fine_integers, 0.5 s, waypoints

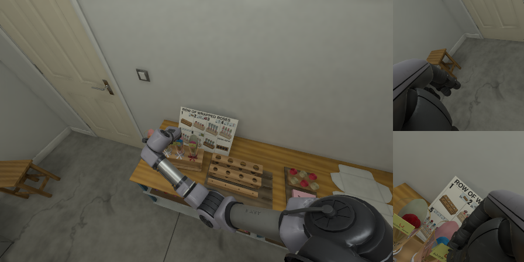R 609 -304 360, 5 -7 -100, 50 -86 9, 0, tips 14 39 125, 21 51 126, 5 52 126, -11 41 62, -27 39 55. L 476 359 333, 0 0 -100, -100 0 0, 96, tips 15 12 123, 26 -105 124, 5 -106 125, -16 -106 122, -40 -102 103. Base. Head -48 52. Camera 210 -56 1024, 41 -46 -79, -74 -67 0
60950,-30358,35971,29498,8025,374,0,1444,3859,12471,2072,5092,12580,500,5190,12563,-1149,4111,6185,-2734,3863,5527,47600,35867,33313,-22216,22212,1,9600,1503,1197,12309,2592,-10543,12444,500,-10619,12530,-1612,-10633,12168,-3972,-10202,10318,0,0,0,-8392,9084

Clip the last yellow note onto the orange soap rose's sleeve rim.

60936,-30383,35983,29493,8028,390,0,1493,4410,12307,2080,4682,12481,500,4990,12474,-1138,4114,6176,-2712,3869,5519,47601,35865,33317,-22223,22210,5,9600,1500,1195,12310,2592,-10540,12445,500,-10617,12531,-1612,-10633,12168,-3972,-10201,10319,4051,2503,0,-8383,9084
